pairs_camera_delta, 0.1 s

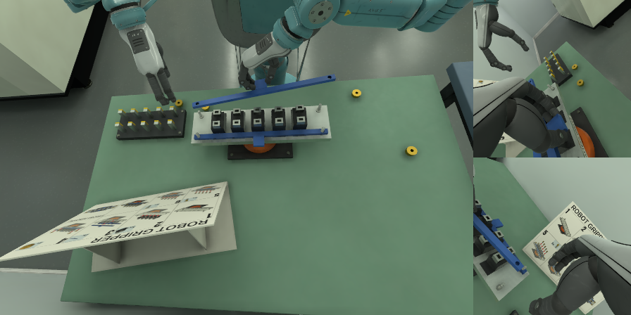R -165 -174 561, 12 36 92, 23 89 -38, 63, tips 15 8 125, 21 86 126, 4 86 126. L 60 -197 600, 14 38 91, 98 -17 -8, 24, tips 14 -27 124, 20 -66 125, 4 -66 125. Base. Camera 678, -13 -36 -92

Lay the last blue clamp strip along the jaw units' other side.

R: position x=+0 y=+0 z=+0 grip=+1 thumb thumb_x=+0 thumb_y=+0 thumb_z=+0 index index_x=+0 index_y=+0 index_z=+0 middle middle_x=+0 middle_y=+0 middle_z=+0 | L: position x=-5 y=+9 z=+26 rotation rx=+0.5 ry=+2.3 rz=+6.6 grip=-15 thumb thumb_x=+2 thumb_y=-31 thumb_z=-12 index index_x=+1 index_y=+22 index_z=-8 middle middle_x=+1 middle_y=+13 middle_z=-6 | base forward=+0 left=+0 turn_left=+0.0
